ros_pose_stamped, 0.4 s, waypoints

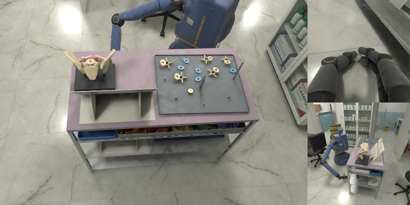R 699 -218 38, -8 83 -56, 91 29 29, 5, tips 0 -16 176, 15 7 177, -15 16 179. Base. Camera 1729 606 2159, -44 -25 -86, -59 81 6
pose: {position: {x: 0.6990, y: -0.2181, z: 0.0375}, orientation: {x: -0.466, y: -0.749, z: -0.374, w: 0.286}}
gripper: {position: 0.0046}
thumb: {thumb_x: 0.0000, thumb_y: -0.0157, thumb_z: 0.1765}
index: {index_x: 0.0152, index_y: 0.0071, index_z: 0.1770}
middle: {middle_x: -0.0152, middle_y: 0.0156, middle_z: 0.1787}
base: {forward: 0.0000, left: 0.0000, turn_left: 0.000}

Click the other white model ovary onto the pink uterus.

pose: {position: {x: 0.6998, y: -0.2205, z: 0.0350}, orientation: {x: -0.431, y: -0.692, z: -0.462, w: 0.349}}
gripper: {position: 0.0000}
thumb: {thumb_x: 0.0000, thumb_y: -0.0111, thumb_z: 0.1743}
index: {index_x: 0.0152, index_y: 0.0070, index_z: 0.1771}
middle: {middle_x: -0.0152, middle_y: 0.0099, middle_z: 0.1766}
base: {forward: -0.0001, left: -0.0001, turn_left: 0.000}
